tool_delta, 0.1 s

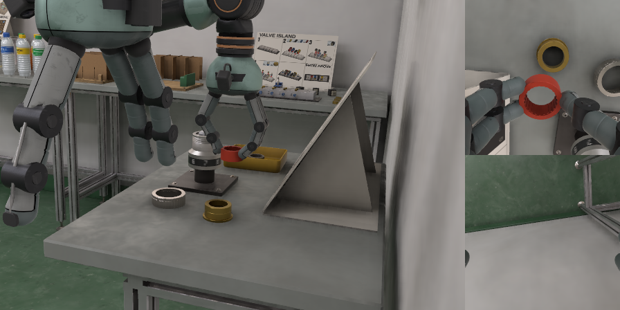R -90 107 339, 0 100 0, 39 0 92, 126, tips 0 -75 146, 12 74 147, -12 74 147. L 7 201 782, 1 100 0, -97 1 26, 29, tips 0 23 145, 12 -23 146, -12 -23 146. Base. Camera 1170, 1 27 96, 100 -4 0

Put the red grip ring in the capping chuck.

R500500500500500500500 L469527484499500493485t500479492i500517494m500517494 B500500500
